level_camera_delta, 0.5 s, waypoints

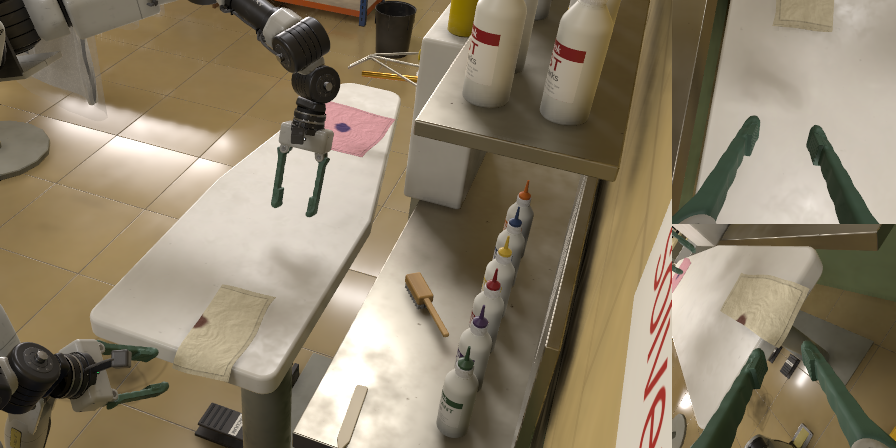R -260 967 850, 52 60 60, 39 46 -80, 44. L -42 906 1252, -14 93 -35, -93 0 37, 60. Camera 991, 3 61 80, 100 -5 0

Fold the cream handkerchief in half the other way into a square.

R515513487531525515508 L500500500
